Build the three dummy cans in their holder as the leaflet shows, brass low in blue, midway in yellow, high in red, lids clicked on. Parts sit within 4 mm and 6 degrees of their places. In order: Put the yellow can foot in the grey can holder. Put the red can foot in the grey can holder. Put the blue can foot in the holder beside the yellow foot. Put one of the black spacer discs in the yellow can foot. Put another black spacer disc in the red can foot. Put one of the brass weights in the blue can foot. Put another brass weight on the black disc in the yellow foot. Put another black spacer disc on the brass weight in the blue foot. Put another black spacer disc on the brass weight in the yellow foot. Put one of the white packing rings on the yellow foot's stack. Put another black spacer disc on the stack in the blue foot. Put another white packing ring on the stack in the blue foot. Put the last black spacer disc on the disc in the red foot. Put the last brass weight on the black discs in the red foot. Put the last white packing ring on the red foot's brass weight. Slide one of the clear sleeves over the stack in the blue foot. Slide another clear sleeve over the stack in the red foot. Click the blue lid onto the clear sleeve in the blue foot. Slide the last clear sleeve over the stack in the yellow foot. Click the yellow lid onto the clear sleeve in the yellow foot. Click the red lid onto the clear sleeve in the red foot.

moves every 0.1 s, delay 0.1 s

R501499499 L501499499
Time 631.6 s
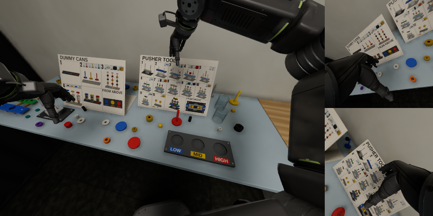C545 R513542363500600500484500599081t513490603i518589604m503589605r489590602l476588586e581518302 L423562310500600500516500401080t513510603i518411604m503410605r489410602l476412586e374535234 E491544

R501498499 L501498499
R501494499e499495501 L501493499e500494501
R501487499e499488501 L501487499e500487501
R501480499e500480501 L501480499e500479501
R501474498e499475501 L501474499e500474501
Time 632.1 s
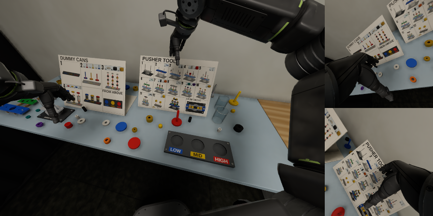C545 R513542363500600500484500599081t513490603i518589604m503589605r489590602l476588586e580518302 L423562310500600500516500401080t513510603i518411604m503410605r489410602l476412586e374535234 E491544

R501468498e498472500 L501468499e501471501
R501468499e497472500 L501467499e501472501
R501471499e498474500 L501471499e501474501
R501474499e499476501 L501473499e500475501
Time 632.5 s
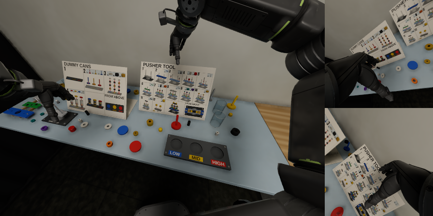C545 R513541363500600500484500599081t513490603i518589604m503589605r489590602l476588586e580517302 L423561310500600500516500401080t513510603i518411604m503410605r489410602l476412586e375535234 E491544

R501474499e499476501 L500474499e500475501
R501475499e499476501 L500475499e500475501
R501474499e499475501 L501474499e500475501
R500473499e499475501 L501474498e500474501
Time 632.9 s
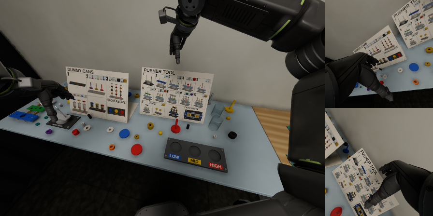C545 R513541363500600500484500599081t513490603i518589604m503589605r489590602l476588586e580517302 L423560310500600500516500401080t513510603i518411604m503410605r489410602l476412586e375535234 E491544

R501473499e499474501 L501473498e500473501
R501474498e499474501 L501474499e500473500
R501475498e500475500 L501474499e500473501
R501474499e499475501 L501474499e500474501
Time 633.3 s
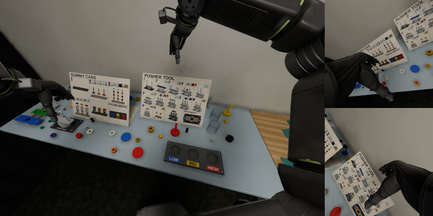C545 R513541363500600500484500599081t513490603i518589604m503589605r489590602l476588586e580517302 L423560310500600500516500401080t513510603i518411604m503410605r489410602l476412586e375535234 E491544

R501473499e499474501 L501473499e500473501
R501473499e499473501 L501473499e500473501
R501474499e500473501 L501474499e500473501
R501478499e501475501 L501477499e500474500
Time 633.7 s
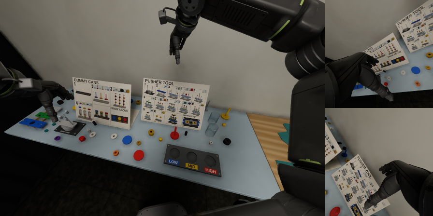C545 R513541363500600500484500599081t513490603i518589604m503589605r489590602l476588586e580517302 L423560310500600500516500401080t513510603i518411604m503410605r489410602l476412586e375535234 E491544

R501483499e501481501 L501483499e500480500
hold
hold
hold
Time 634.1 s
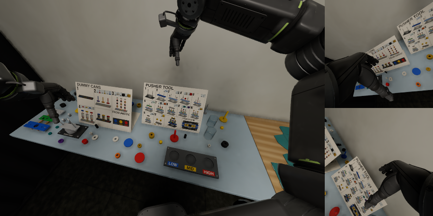C545 R513542363500600500484500599081t513490603i518589604m503589605r489590602l476588586e580518302 L423562310500600500516500401080t513510603i518411604m503410605r489410602l476412586e374535234 E491544

hold
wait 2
R501499498 Lr500501500
Li501500500r500515501l500505502
Li502500500m501500500r500540492l503528506
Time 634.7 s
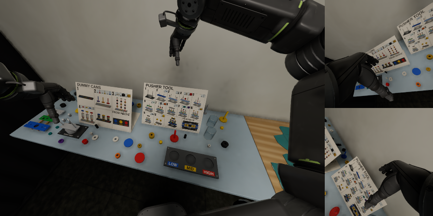C545 R513542363500600500484500599081t513490603i518589604m503589605r489590602l476588586e581518302 L423562310500600500516500401080t513510603i518411604m503410605r489411602l476412586e374535234 E491544

Lm502500500r502552467l506550491
Lr502537454l505547467
Ll502525462
Ll501503475
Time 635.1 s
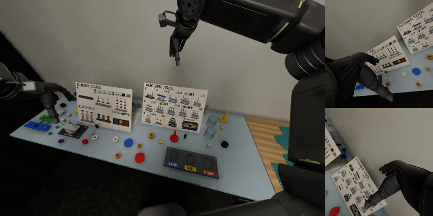C545 R513542363500600500484500599081t513490603i518589604m503589605r489590602l476588586e581518302 L423562310500600500516500401080t513510603i520411604m505410605r491467564l481468567e374535234 E491544

Ll500498492
Ll501500498
Rr500499500 Lr500499499l501500498
Ri501500500r500485501l500495502
Ri502500500m501500500r501459492l503472506
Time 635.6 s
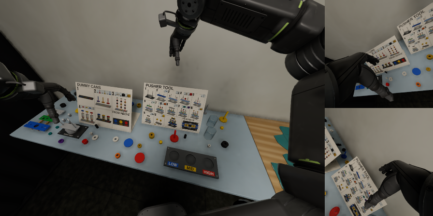C545 R513542363500600500484500599081t513490603i518589604m503589605r489589602l476588586e581518302 L423562310500600500516500401080t513511603i520411604m505410605r491466556l482467551e374535234 E491544

Rm502500500r502448467l506450491
Rr502464458l505453466
Rr501487465l501476462
Rl501496477
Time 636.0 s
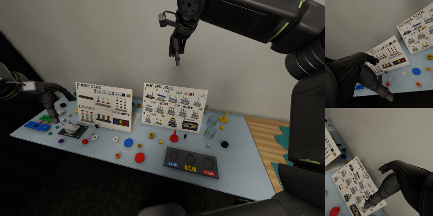C545 R513542363500600500484500599081t513490603i520589604m505589605r491534566l481532566e581518302 L423562310500600500516500401080t513511603i520411604m505410605r491466555l482467550e374535234 E491544

Rr500500494l501501493
Rt500502501i500495501m500498500l501501496 Lt500498501i500505501m500502500
R506502499t500507501i500490501m500492500e503498498 L506502500t500493501i500511501m500508500
R512507501500502500500t500511501i500486501m500488500e508497495 L514506503500501500500t500489501i500514501m500512500e504488507
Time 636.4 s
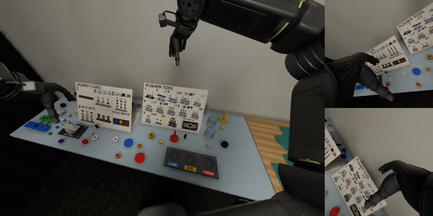C545 R513542363500600500484500599081t513491604i520585605m505588605r491534556l482533551e581518302 L423562310500600500516500401080t513509604i520415605m505412605r491466555l482467550e374535234 E491544

R525516503500503500500t500513501i500488500m500488500e517506495 L527515507500503500500t500487500i500512500m500512500e509478515
R537525506500505500500t500512500i500489500m500488500 L539524511500504500500t500488500i500511500m500512500e514473525
R547533508500506500500t500511500i500489500m500488500 L549532514500506500500t500488500i500511500m500512500e519475538
R552538509500507500500t500511500i500490500m500488500 L555537516500506500500t500487500i500510500m500512500e524477548
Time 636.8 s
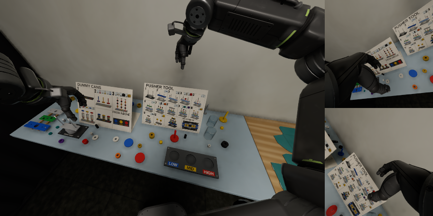C545 R522549364500600500488500599052t513506605i520569606m505572605r492534556l482533550e586519300 L432568313500600500513500401052t513494604i520431606m505428605r491466555l482467550e377529239 E491544

R553540509500508500500t500510500i500495500m500495500 L557539517501506500500t500494500i500505500m500505500e528483555
R553541509500508500500t500503500i500497500m500495500 L558541517501507500500t500496500i500503500m500505500e531493560
R553541508500508500500t500503500m500496500 L558541516501507499500t500497500m500504500e535500562
R553542508500508500500t500502499i500497499m500498499 L557541516500507499500t500499500i500503500m500501500e539505561
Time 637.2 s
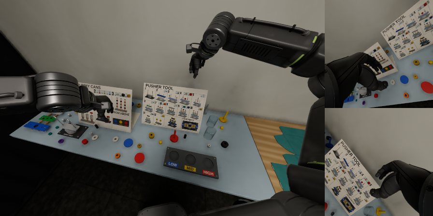C545 R539563368500600500497500600034t513515605i520562606m505563605r492534556l482533550e597527296 L450581320499600500505500400034t513485605i520439606m505437605r491466555l482467550e386523256 E491544

R553542508500508500500t500510498i500494499m500496499r500500498l500500499 L557540516501507499500t500490499i500506499m500504499r500500499l500500499e543509558
R552542508500508500500t500501500i500499500m500499500r500500499l500499500 L557540517501507499500t500499500i500501500m500501500r501500500l500500499e546514555
R552541508500508499500t500505500i500498500m500497500l500500499 L557540517501506499500i500498500l500500501e548519551
R552541509500507499500t500497501i500503501m500501501r500500501l500500501 L557541517501506499500t500503500r500500501l500500501e550523547
